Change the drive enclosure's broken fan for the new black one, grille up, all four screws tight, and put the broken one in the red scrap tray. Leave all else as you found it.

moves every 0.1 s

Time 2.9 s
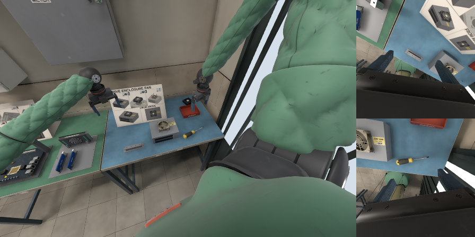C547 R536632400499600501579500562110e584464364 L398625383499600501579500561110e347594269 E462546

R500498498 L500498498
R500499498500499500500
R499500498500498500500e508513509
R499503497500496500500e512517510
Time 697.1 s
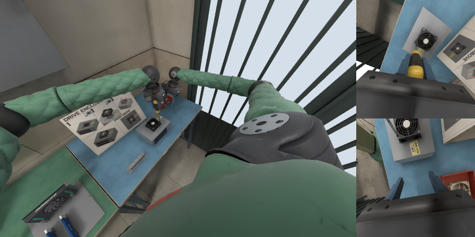C551 R484654412474590465419499558066e612599378 L469632379500600498405500532029e370570301 E462550

L500494499
L500494499500498500500
L500495498500489500500
L500497498500478500500
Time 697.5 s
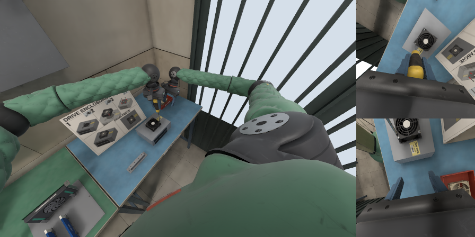C551 R484654412474590465419499558066e612599378 L469631379500600498402500521029e370569301 E462550

L501498498500464501500
L501498498500453501500
L499498498500448500500e505510502
L499499498500447500500
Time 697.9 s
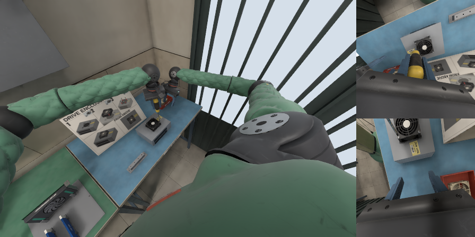C551 R484654412474590465419499558066e612599378 L469631379501600498411500455029e370573300 E462550

L500499497500446500500
L502499498500447501500
L501498499500447501500e507511502
L501498498500447500500
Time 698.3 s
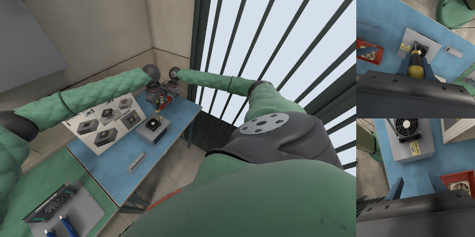C551 R484655412474590465419499558066e612600378 L470631379501600499469499405029e371578300 E462550

L500498498500447500500
L499499498500448500500
L499498499500448500500e506512502
L501499499500448501500
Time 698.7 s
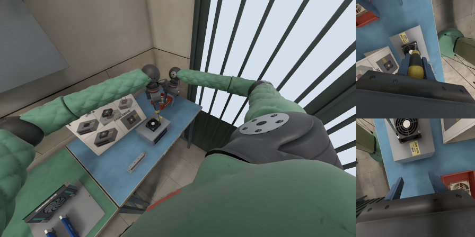C551 R484654412474590465419499558066e612599378 L470631379502600500545499411029e372582299 E462550

L502498499500447501500
L500498499500447500500
L499499498500448500500
L499498499500448500500e508515501
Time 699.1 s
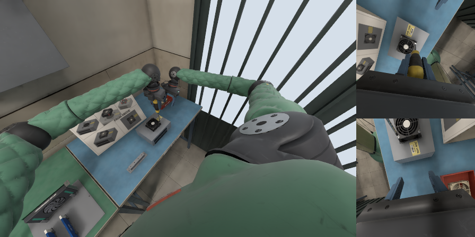C551 R484654412474590465419499558066e612599378 L470631380501600501595499469029e373589298 E462550

L500498499500447500500
L500498499500447500500
L501499498500447501500
L500498499500447501500e511517500
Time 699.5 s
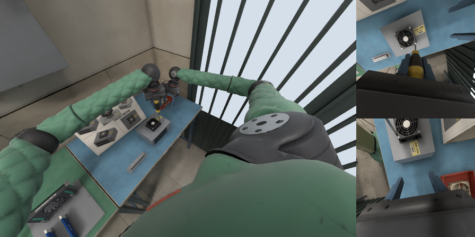C551 R484654412474590465419499558066e612599378 L470631380500600501589500545029e376596297 E462550

L499498499500447500500
L499498497501449500500e509515499
L501499498500458501500e503499503
L499498499500469500500e497481506
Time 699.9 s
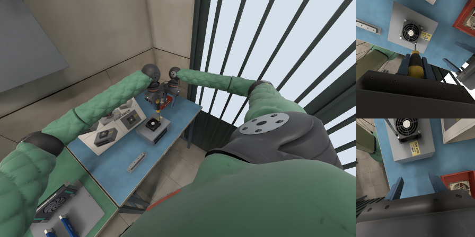C551 R484654412474590465419499558066e612599378 L470631380499600500542500591029e378601297 E462550

L499498499500483500500
Le500494503
hold
hold
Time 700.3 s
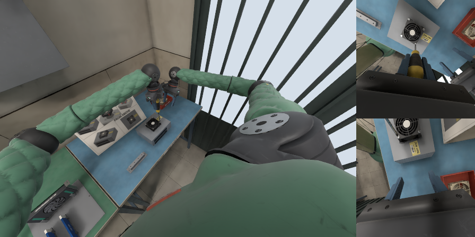C551 R484654412474590465419499558066e612599378 L469631380499600500532500595029e376596297 E462550

hold
L501500498
L501502498
L500503498
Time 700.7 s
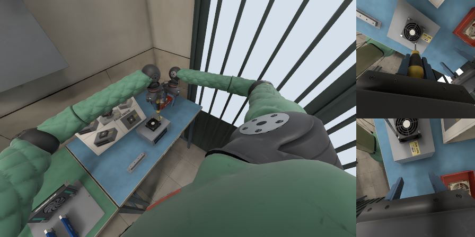C551 R484654412474590465419499558066e612599378 L469632380499600500532500595029e376597297 E462550

L500504498
L500504498
L500503498
hold
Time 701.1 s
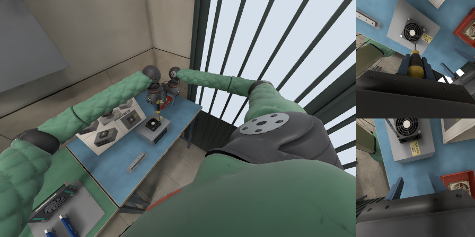C550 R484654412474590465419499558066e612599379 L469633380498600500533500595029e376597298 E462550

L499502498500501499500
L500502498500510499500
L501501498500520500500
L501501498500529500500
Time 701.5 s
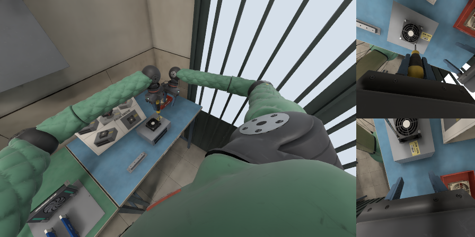C551 R484654412474590465419499558066e612599378 L469633380499600501550500586029e376596298 E462550

L500501498500535499500
L500501498500538499500
L501501498500538500500
L501501498500538500500
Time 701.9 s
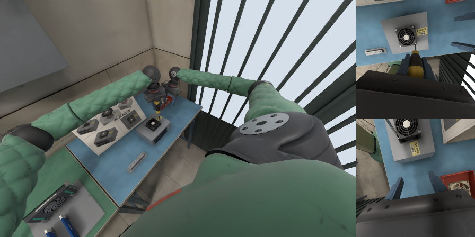C551 R484654412474590465419499558066e612599378 L470633380500600501588500548029e374592298 E462550

L501501498500538500500
L500502498500539499500
L500502498500539499500
L500501497500538499500
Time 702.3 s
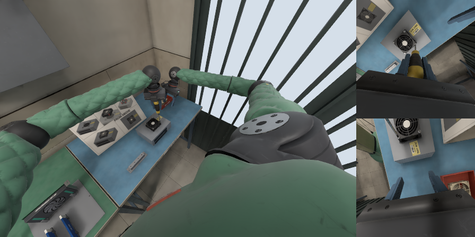C551 R484654412474590465419499558066e612599378 L470633380501600501600500493029e373587299 E462550

L501501497500538500500
L501501497500538500500
L501502497500537500500
L499501497500538499500
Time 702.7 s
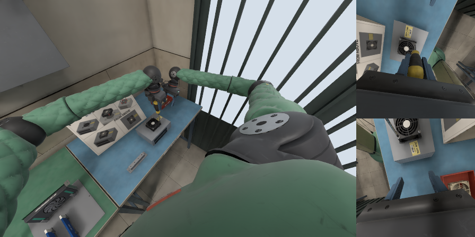C551 R484654412474590465419499558066e612599378 L471633380500600501582500442029e372584300 E462550

L499501498499538499500
L499502498499539499500
L500502497500539500500
L500501497500537500500
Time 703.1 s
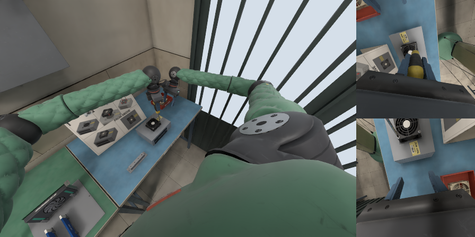C551 R484654412474590465419499558066e612599378 L470633379501600500538500407029e371580300 E462550

L499501497500538500500
L500501499499538500500
L499502499499539500500
L499502498500538500500
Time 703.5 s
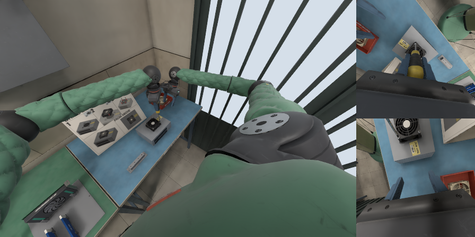C551 R484654412474590465419499558066e612599378 L470633379501600499484499401029e371577300 E462550

L498501498500538499500
L499501498500539500500
L499501498500538500500
L499502497501538500500
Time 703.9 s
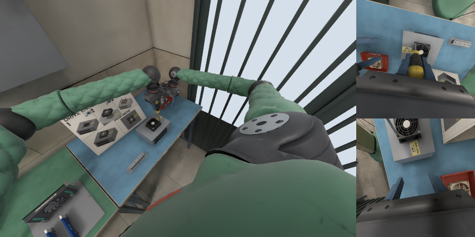C551 R484654412474590465419499558066e612599378 L470633379501600498434499425029e371575300 E462550

L499502497501537500500
L499501499500538500500
L499501499500538500500
L499501499500539500500
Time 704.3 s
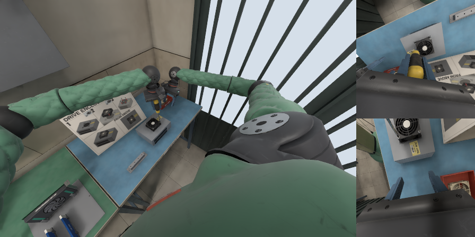C551 R484654412474590465419499558066e612599378 L469633379500600498404500471029e370573301 E462550

L500502499500538500500
L500502499500538500500
L500501498501534500500
L498501498501528499500
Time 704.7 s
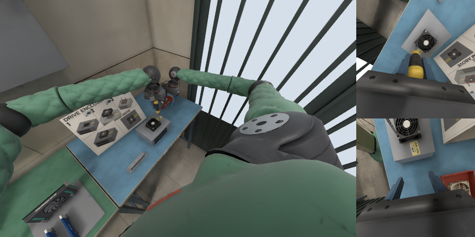C551 R484654412474590465419499558066e612599378 L469633379499600498402499522029e370570301 E462550

L498501499500517499500
L500501499500507500500
hold
hold
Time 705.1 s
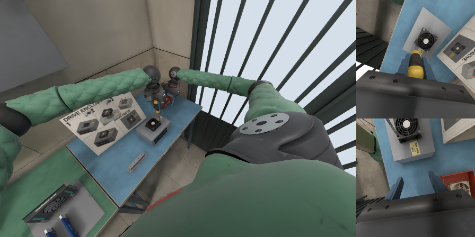C551 R484654412474590465419499558066e612599378 L469633379499600498405500532029e370570301 E462550

L499497498
L499495498
L499494499
L500494499500498500500
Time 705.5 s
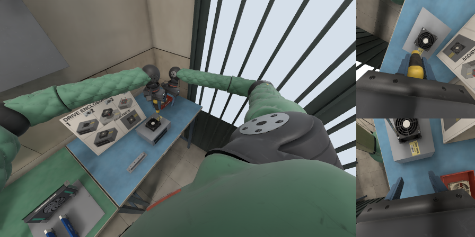C551 R484654412474590465419499558066e612599378 L469632379499600498405500532029e370569301 E462550

L500495498500489500500
L500497496501478500500
L500498498500464500500
L500498498500453500500
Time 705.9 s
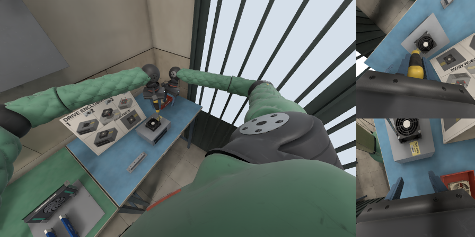C551 R484654412474590465419499558066e612599378 L469631379500600498400500491029e370571300 E462550

L501499498500449501500e506509502
L501499498500448501500
L500498498500447500500
L500499498500446500500
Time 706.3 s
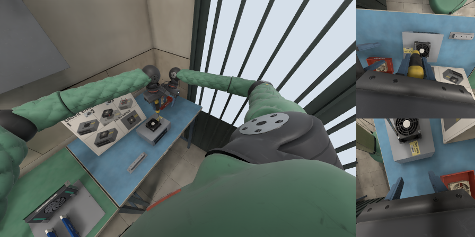C551 R484655412474590465419499558066e612600378 L469632378501600498436499424029e370576300 E462550

L500498498500448500500e505511502
L500498498500448500500
L501498499500447501500
L502498499500448501500
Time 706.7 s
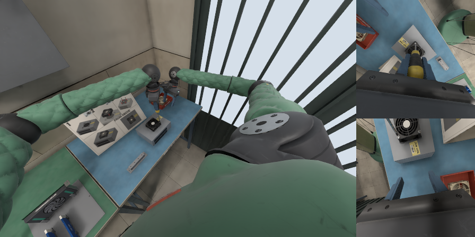C551 R484654412474590465419499558066e612599378 L470631379501600499508499400029e371580299 E462550

L501499499500448500500e507514502
L500499498500447500500
L499498499500447500500
L499498499500447500500
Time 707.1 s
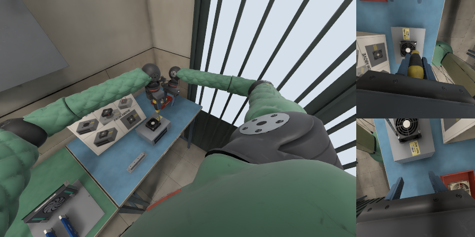C551 R484654412474590465419499558066e612599378 L470630379501600500576499435029e373585299 E462550

L499499498500447500500
L500498499500447500500e509514501
L501499499500448501500
L501498499500448501500
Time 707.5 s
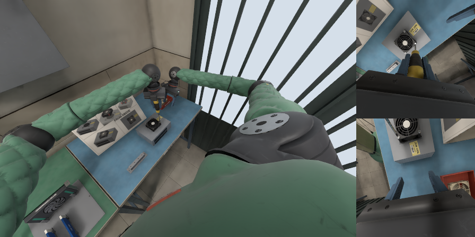C551 R484654412474590465419499558066e612599378 L470631380500600501600500507029e375592298 E462550

L500499498500447500500
L499498499500447500500
L499498498500447500500e510518499
L500498497501449500500e509514500
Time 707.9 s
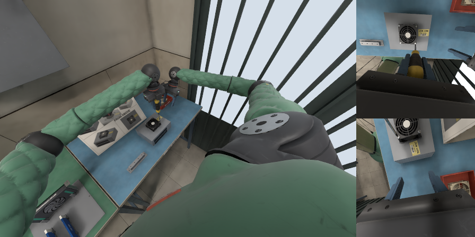C551 R484654412474590465419499558066e612599378 L469631380500600500566500575029e377600297 E462550

L500499499500458501500e503498503
L501498499500469501500e497482506
L499497499500483500500e497483505
hold
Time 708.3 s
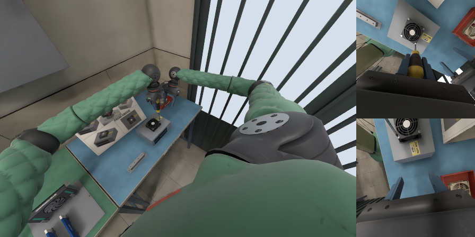C551 R484655412474590465419499558066e612599378 L469631380499600500532500595029e376597297 E462550

hold
hold
L500500498
L501503498
L501505498
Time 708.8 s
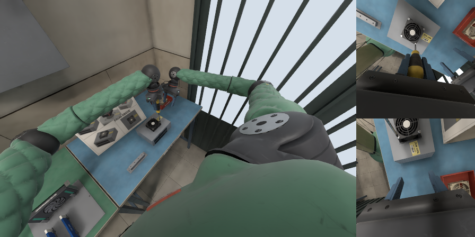C551 R484655412474590465419499558066e612599378 L469632380499600500533500595029e376597297 E462550

L500507498
L500507498
L500507499
L500506499
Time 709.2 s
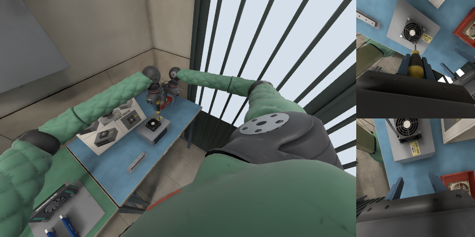C550 R484655412474590466419499558066e612600379 L469633381499600500533500595029e376598298 E462550

hold
L500505499500504499500
L501505497501512500500
L502505497501517500500
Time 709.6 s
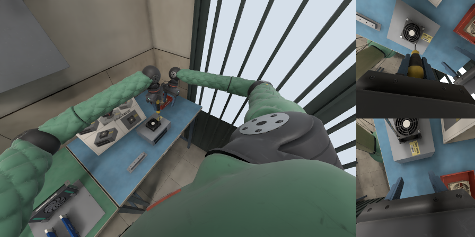C550 R484655412474590465419499558066e612600379 L469633380498600500540500592029e376597298 E462550

L500504499500519499500
L500504498500520499500
L500504498500520499500
L500505498500519499500
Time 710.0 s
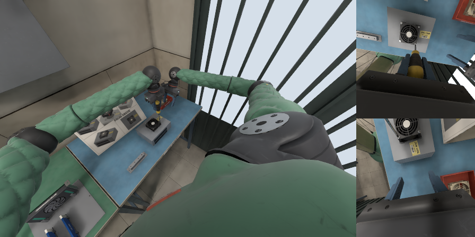C550 R484655412474590465419499558066e612600379 L469633381499600501564500577029e375595298 E462550

L500505498500519499500
L502505497501520500500
L502504498500520500500
L500504498500520499500
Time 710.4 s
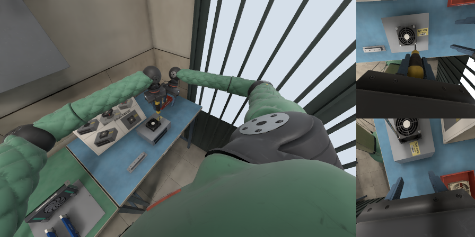C550 R484655412474590465419499558066e612600379 L470633381499600501583501556029e375592299 E462550

L500505498500520499500
L500505498500520499500
L500505498500519499500
L500505498500519499500
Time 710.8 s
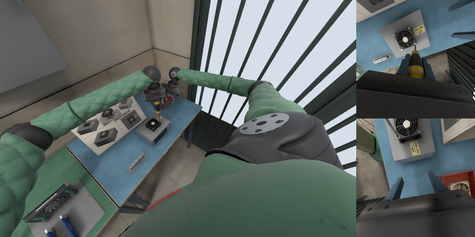C550 R484655412474590465419499558066e612600379 L470633381500600501595500530029e374590299 E462550

L500504498500520499500
L500504498500520499500
L502505498500519500500
L501505498500519500500
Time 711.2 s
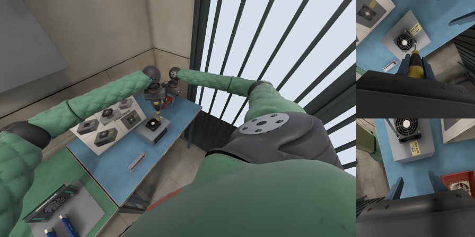C550 R484655412474590465419499558066e612600379 L470633380500600501600500502029e374588299 E462550

L500505498500520499500
L500505497500520499500
L500505496501520499500
L500505497500519499500
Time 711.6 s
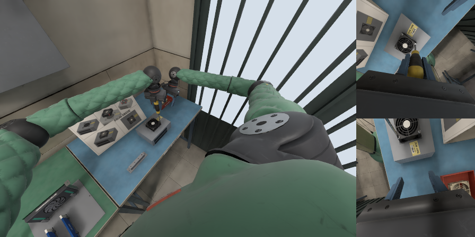C550 R484655412474590465419499558066e612600379 L470633380500600501596500474029e373586300 E462550

L500504497500520499500
L500504497500519499500
L500505499499519499500
L501505498499520500500
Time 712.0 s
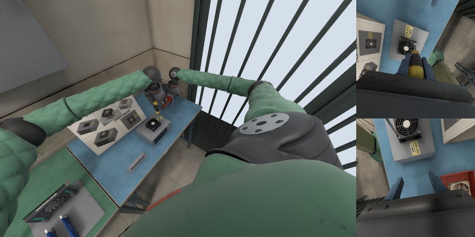C550 R484655412474590465419499558066e612600379 L470633380501600500585499448029e373584300 E462550

L501505497500520500500
L500505497500519499500
L499505497500519499500
L499505497500520499500
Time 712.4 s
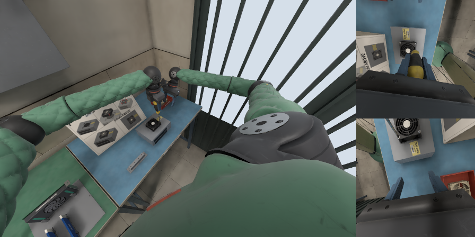C550 R484655412474590465419499558066e612600379 L470633380501600501567500426029e372582300 E462550

L499505499499520499500
L499505499499519499500
L500505497500520500500
L500504496501520500500
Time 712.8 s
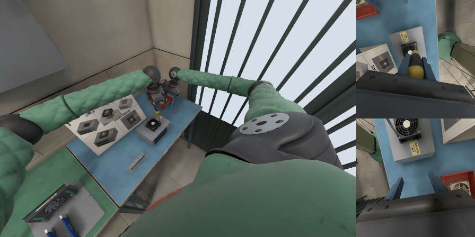C550 R484655412474590465419499558066e612600379 L470633380501600500543499410029e372581300 E462550

L500505497500520500500
L499505499499519499500
L499505499499519499500
L500505497500520500500
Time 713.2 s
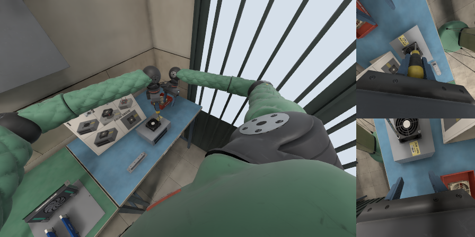C550 R484655412474590465419499558066e612600379 L470633380502600499517499401029e371579300 E462550

L500505496501520500500
L500505497500520500500
L498505499499520499500
L498505499499520499500
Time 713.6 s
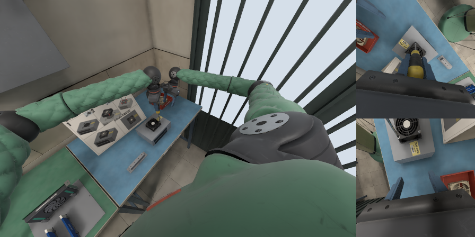C550 R484655412474590465419499558066e612600379 L470633379501600499488499401029e371577301 E462550

L500505498500520500500
L500505496501520500500
L500505498500520500500
L498505498500520499500
